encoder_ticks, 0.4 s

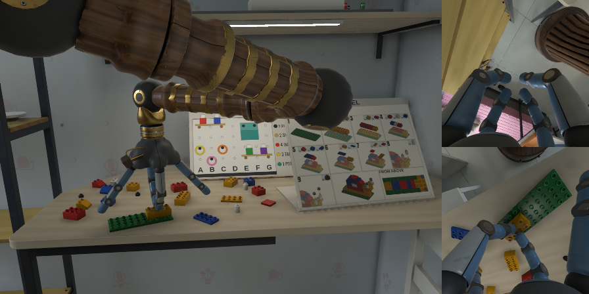R joints 55 74 -100 126 71 -92 40, 523 -183 42, 0 0 -100, 84 54 0, 7, tips 0 -13 177, 138 0 164, 0 14 177, -138 0 164. L joints 95 91 -70 140 -74 102 -44, 385 428 294, 0 0 -100, 0 -100 0, 30, tips 0 25 178, 25 0 178, 0 -25 178, -25 0 178. Torso joints 381. Camera -227 -487 374, 96 17 -23, 17 -99 -2
2672,2884,910,3483,2854,1003,2502,7,0,-13,177,138,0,164,0,14,177,-138,0,164,3132,3087,1251,3638,1207,3205,1548,30,0,25,178,25,0,178,0,-25,178,-25,0,178,381

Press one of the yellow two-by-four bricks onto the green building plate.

2671,2885,914,3483,2857,1001,2502,0,0,-16,175,138,0,164,0,12,173,-138,0,164,3132,3089,1254,3637,1210,3206,1548,30,0,25,178,25,0,178,0,-25,178,-25,0,179,379
